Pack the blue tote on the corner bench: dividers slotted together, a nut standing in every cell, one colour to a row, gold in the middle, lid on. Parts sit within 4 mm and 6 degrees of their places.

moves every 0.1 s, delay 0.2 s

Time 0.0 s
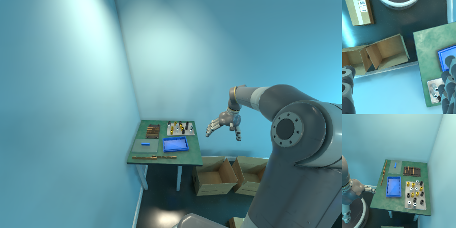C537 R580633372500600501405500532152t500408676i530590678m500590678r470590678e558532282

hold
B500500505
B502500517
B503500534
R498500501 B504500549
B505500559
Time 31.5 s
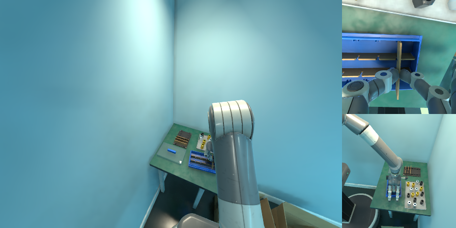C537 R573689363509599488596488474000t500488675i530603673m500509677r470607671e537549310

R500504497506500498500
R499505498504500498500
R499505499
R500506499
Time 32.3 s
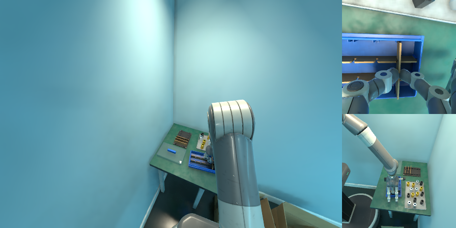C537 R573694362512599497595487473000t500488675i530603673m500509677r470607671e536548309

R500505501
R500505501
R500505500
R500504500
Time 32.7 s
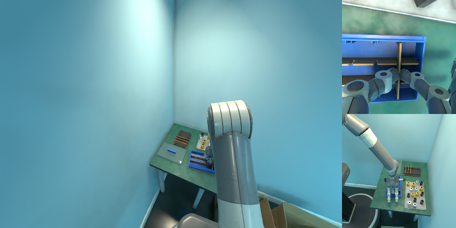C537 R573696363512599497595487473000t500488675i530603673m500509677r470607671e536549310

hold
R500502499
hold
hold
R500500500
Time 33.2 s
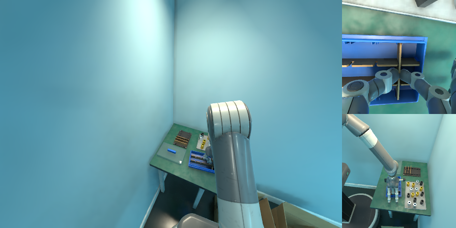C537 R573697363512599497595487473000t500489675i530603673m500509677r470607671e537550311

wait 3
Rt500506498i500503498m500490496
R500501499t500501500i500501500m500498500
Rt500499500m500501500
Rt500497500m500502500
Rt500496499i500500501m500503499
Rt500497500i500498501
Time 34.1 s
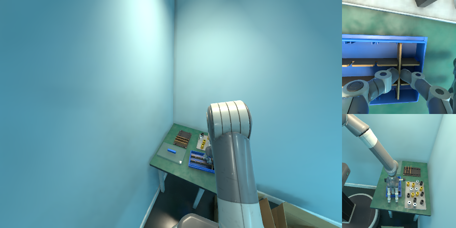C537 R573697363512599497595487473000t500487675i530603673m500511678r470607671e536550311

Ri500504498m500503500r500503498
Rt500498501i500509494r500510493
R500496500i500517489m500502501
R500485500i500520485r500508494
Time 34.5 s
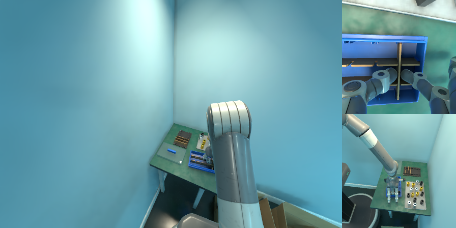C537 R573697362512599497595487473006t500484675i530600675m500514677r470608670e536550311

R496476505500496501500t500498500r500506495
R486475517500487501500i500510492m500501500r500505495
R476480529500479500500t500499500r500505496
R469486539500474500500i500505496r500505496
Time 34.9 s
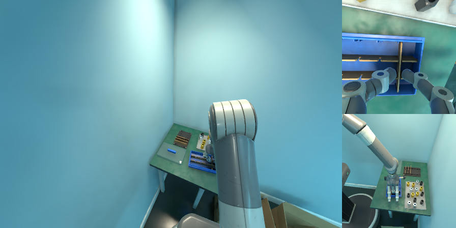C537 R572690364511599498597488478009t500483676i530616664m500515678r470618663e536547307

R466492542499471501500i500505496r500508493
R465495543499471501500i500505496r500505496
R464496544500471501500
R463497543500471502500
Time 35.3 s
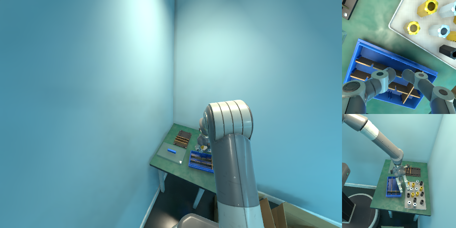C537 R558684381511599501598489519010t500482676i530621660m500516678r470624658e534548308

R464499543500471502500r500502498
R467501543500472501500i500501499r500502498
R469503541500473501500
R471505537500475501500
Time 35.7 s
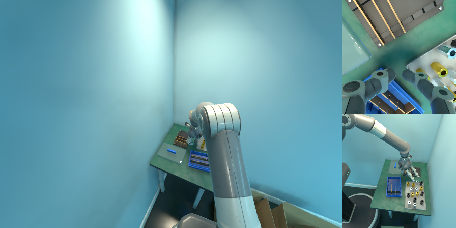C537 R541683400508600505580491560010t500482676i530624658m500516678r470623659e533555316

R475507532501478501500r500503497
R479509526501482501500
R483509521500486501500
R488508515500490501500
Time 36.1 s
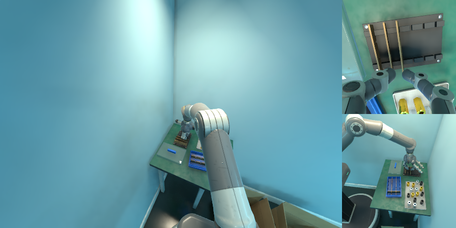C537 R529686416505600506553492585010t500482676i530625657m500516678r470623659e533567325

R492507509501493500500
hold
R499500501
hold
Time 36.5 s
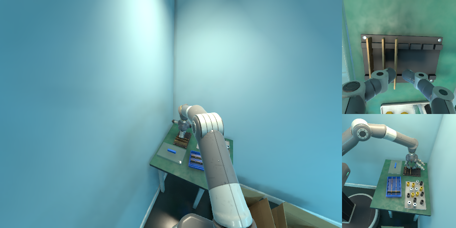C537 R524689421504600507540492591010t500482676i530625657m500516678r470622659e532575330

R501500500
hold
hold
R500502499
R499504499
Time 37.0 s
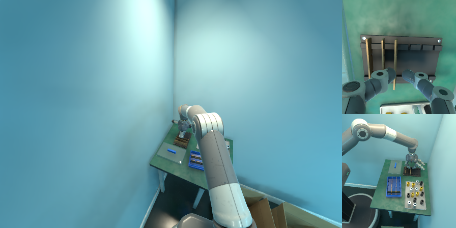C537 R524689421504600507540492591010t500482676i530625657m500516678r470622659e532575330

R499505498500499500500
R500505498
R500506499
R500506500
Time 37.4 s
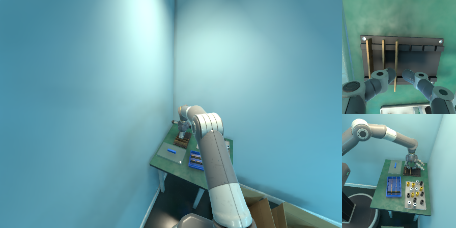C537 R524690421504600507540492592010t500482676i530625657m500516678r470622659e532575330

R500506501
R500505501
R501505500
R500505500
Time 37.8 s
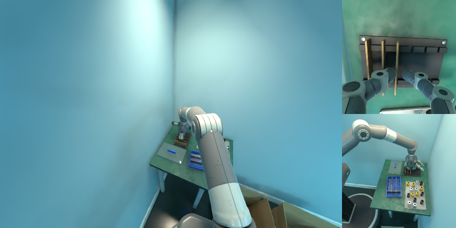C537 R524693421504600507539492592010t500482676i530625657m500516678r470622659e532577331

R500504500
R500503500
hold
R500501499t500498501
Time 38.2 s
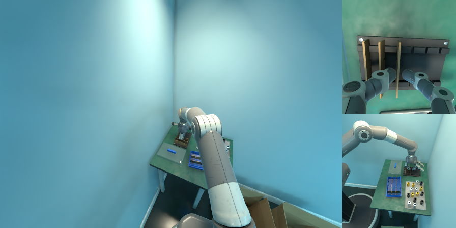C537 R524695421504600507539492592009t500483675i530625657m500516678r470622659e532578331

hold
Rt500503501m500495500r500502498
R499501498t500503501
Rt500504500m500495500
R499500499t500504500m500495500
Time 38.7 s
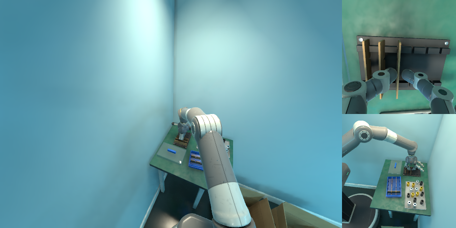C537 R524695421504600507539492592005t500485676i530625657m500514678r470622659e532578331

Rt500500501m500499500
Rt500504499i500498502m500493497r500502498
R500493499t500508496i500493506m500487493r500498502
R500483499t500511495m500483492r500494505
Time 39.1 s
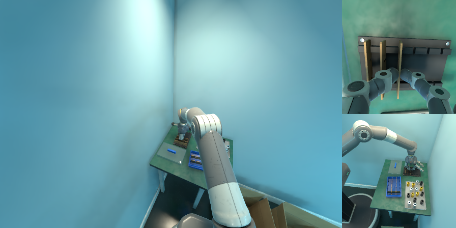C537 R524695421504600507539492592000t500488676i530625657m500511679r470621660e532577331

R504474494500504500500t500510495i500492506r500492506
R510471485501512501500t500510495i500492506m500483492r500492506
R518474475501520501500i500492506r500493505
R525482467501525501500i500492505r500493505
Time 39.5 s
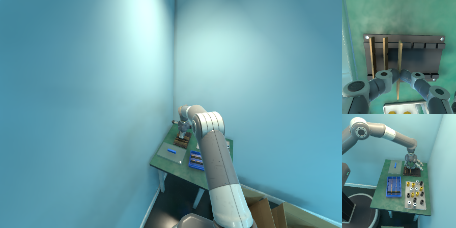C537 R525687418504600507544492589000t500489675i530616664m500510677r470614666e532573328

R528490462501528501500i500492505
R528495459501529501500i500492505r500497502
R528497459501529500500i500492505r500500499
R529498460501529500500
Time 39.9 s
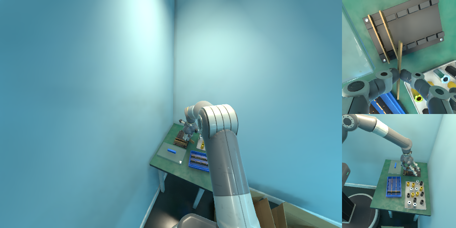C537 R536680404505600508575491565000t500489675i530606670m500510677r470607671e533558318

R529498461501529500500m500483493r500499501
R528499460500529500500r500493504
R527502461500528499500r500494503
R525505463501526499500r500501499
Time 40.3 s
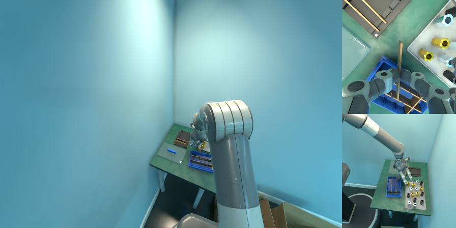C537 R548679386508599508596490525000t500489675i530600675m500510678r470607671e533547307

R522506467501523499500
R518507473500519499500
R514509479500515499500
R510510486500511499500
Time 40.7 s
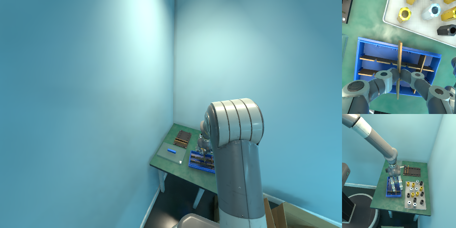C537 R559681371511599506599490487000t500489675i530600675m500509678r470601674e532542300

R507508491500507499500
hold
hold
hold
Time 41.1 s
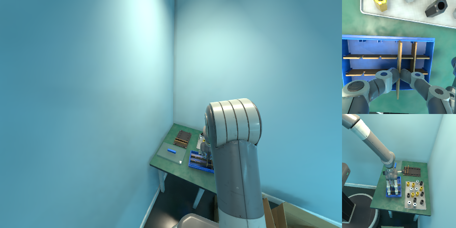C537 R563685365513599505595489472000t500489675i530600675m500509678r470603674e532542300

hold
R500501499
R500503499
R500504498
R500504499
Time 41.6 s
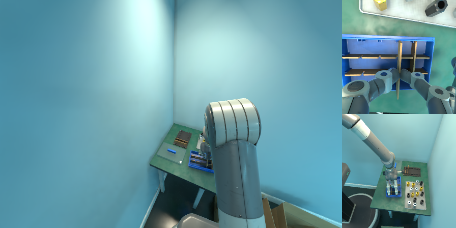C537 R563685365513599505595489472000t500489675i530600675m500509678r470603674e531543300

R500504499
R500505498
R499506498500500501500
R499505499
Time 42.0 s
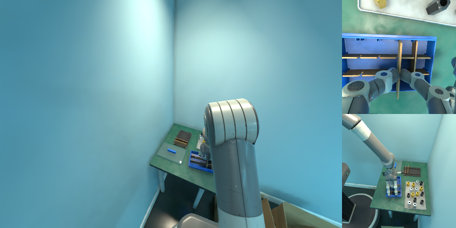C537 R563687364513599504595488472000t500489675i530600675m500509678r470603674e531543301

R500505500499500500500
R501505501497500501500
R501505502495500502500
R502506502494500502500
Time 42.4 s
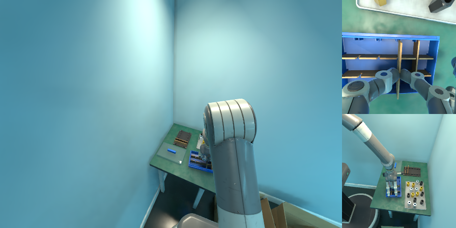C537 R563690364512599503595489472000t500489675i530600675m500509678r470603674e532544303

R501505502496500501500
R500504502
R500504500
R500505500
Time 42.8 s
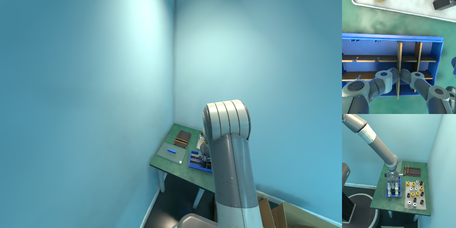C537 R563692365510599496596489473000t500489675i530600675m500510678r470603674e533548307

R500505500
R501505500
R501505500
R500505500
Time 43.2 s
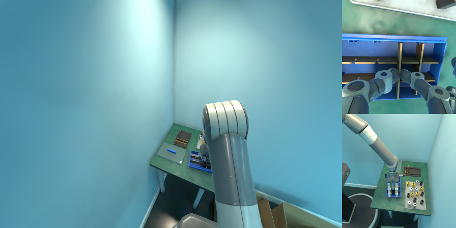C537 R563694365510599497596489473000t500489675i530600675m500510678r470603674e533549309

R500505500
R500505500
R500504500
R500500500
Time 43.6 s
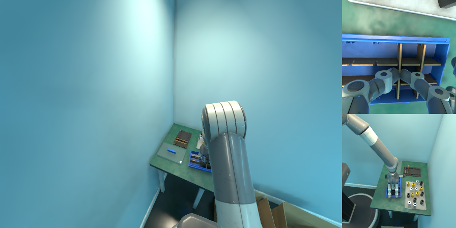C537 R564697365510599497596489473000t500489675i530600675m500509678r470603674e533550310

hold
hold
hold
hold
hold
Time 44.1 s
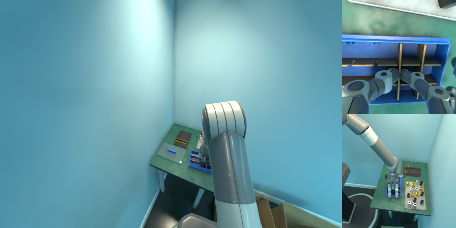C537 R564697365510599497596489473000t500489675i530600675m500509678r470603674e533550310

Rt500509496m500485493r500506496
Rt500504498m500493497r500502499
R500499500t500499500m500501500r500501500
Rt500498500m500502500
Rt500497500m500503500
Rt500496500m500503500r500499501
Ri500505497m500503500r500503498
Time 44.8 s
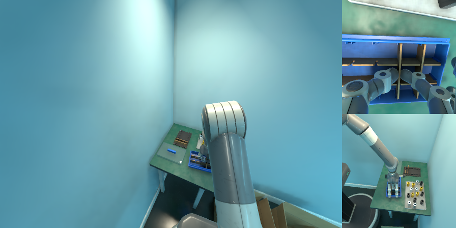C537 R563696365510599497596489473001t500487675i530600675m500512678r470603673e533550310

Ri500513492r500511493
Rt500498500i500515491m500502500r500516489
R501492500i500514490r500515489
R500482501i500511491r500511491
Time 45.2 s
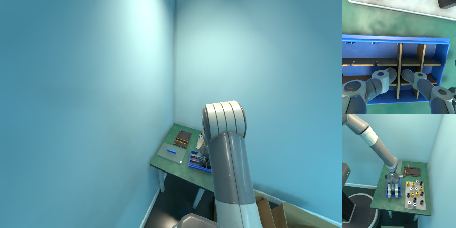C537 R563696365510599497596489473007t500484675i530608670m500515678r470609669e533550310

R493478509500492500500i500509492r500505495
R483479521499482500500i500507494r500504496
R475485530499476500500t500499501r500504496
R471490533500473501500r500503497
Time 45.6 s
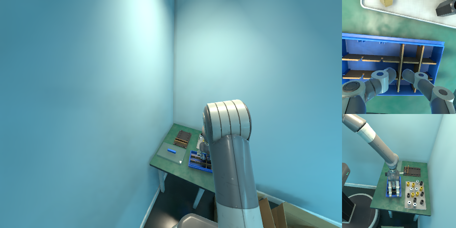C537 R561689368511599498598489482009t500483675i530621659m500516678r470620661e533547307

R471493533500472501500
R471495533500472501500r500503497
R471498534500473501500r500503497
R471500536500473501500r500503497
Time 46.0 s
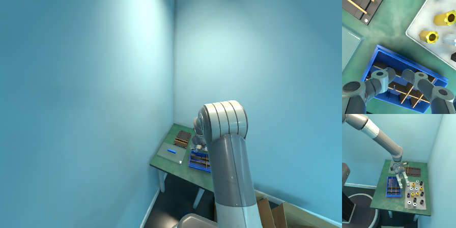C537 R548684382510599501597490523011t500482676i530624657m500516678r470618663e531549308

R471501536500472501500r500503497
R471502536500472501500
R473504534501474501500r500505496
R474505532501476501500r500506495
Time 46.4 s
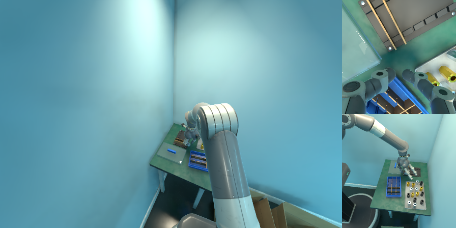C537 R535684398508600504578491562011t500481676i530624657m500516678r470616665e531555315

R478506528501479501500r500505496
R482507523500483500500r500505496
R487508517500487500500r500505496
R491508511501490501500r500505496
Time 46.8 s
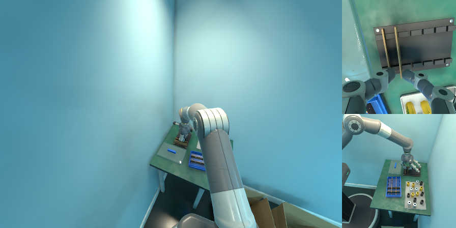C537 R525687411505600506552492585011t500481676i530624657m500516678r470619662e531565323

R496505505501494501500
hold
R500500500r500502498
R500500500
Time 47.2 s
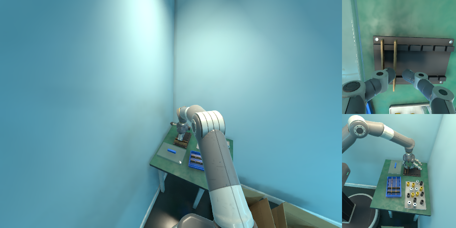C537 R521690415504600507540492591011t500481676i530624657m500516678r470623658e531570327

hold
R500501499
R499503499
R499504498
R499505498
R499505499
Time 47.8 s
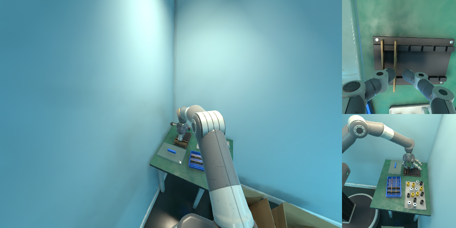C537 R521690415504600507540492591011t500481676i530624657m500516678r470623659e531571327

R499506500
R500506500
R500506500
R500506500
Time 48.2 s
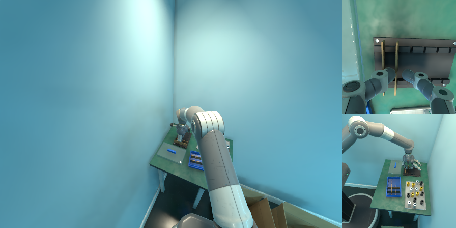C537 R521693415504600507540492591011t500481676i530624657m500516678r470623659e531571328

R500505500
hold
R500502499
Rt500498500
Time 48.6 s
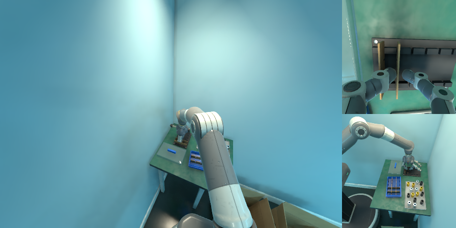C537 R521695415504600507540492591009t500483676i530624657m500516678r470623659e531573328

hold
Rt500504500m500495500r500502498
R500501498t500503501
Rt500503501m500495500
R500499499t500504501m500495500
R500499499t500499500m500499500
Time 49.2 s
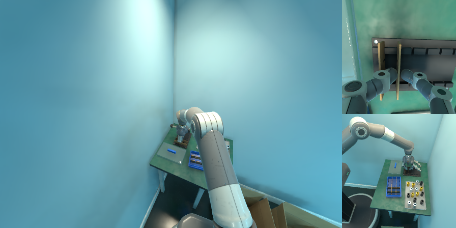C537 R521696415504600507540492591003t500486675i530624657m500513678r470622659e531573328

Rt500504498i500498502m500493497r500501499
R501497500t500508496i500493506m500486493r500498502
R501488499t500511495i500493506m500483491r500494505
R502478497500502499500i500492506m500484492r500492507
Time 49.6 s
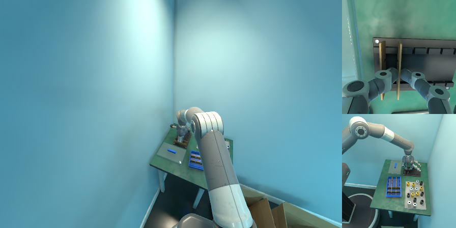C537 R521695414504600507540492591000t500487676i530624657m500511678r470622660e531572328

R506473491500509499500i500492506m500484493r500491506
R511473483500517499500i500492506r500493505
R517480475499523498500i500492505r500493505
R522488470499526498500i500492505r500492505
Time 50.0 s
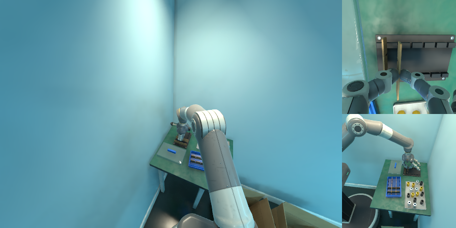C537 R522687413505600507546491588000t500489675i530615665m500509677r470612667e530567324

R523493469499528498500i500492505r500496502
R524495468498528498500i500492505
R524497468498527499500i500493504r500498501
R524499467498528499500i500496502r500495503
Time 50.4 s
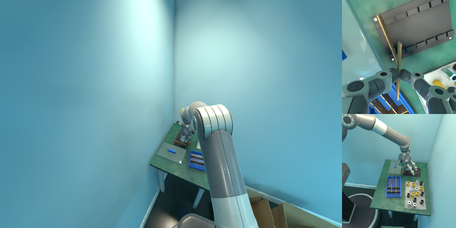C537 R531681400509599504576490564000t500488675i530605671m500509677r470604673e529557316

R523500467498528498500
R522501467498527498500i500498500
R521503469498526499500
R521505471497525499500i500497501
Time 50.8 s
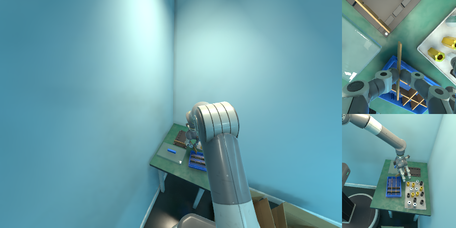C537 R541680386511599497596490527000t500488675i530599675m500509677r470601674e528551310

R519507475497522499500
R515509479498518500500
R511510484499514500500
R508508490499510500500
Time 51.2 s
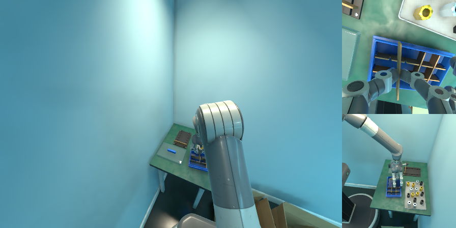C537 R550682373510599490599489489000t500488675i530596676m500509677r470600675e528548307

R504504495
hold
R500500500500500499500
hold
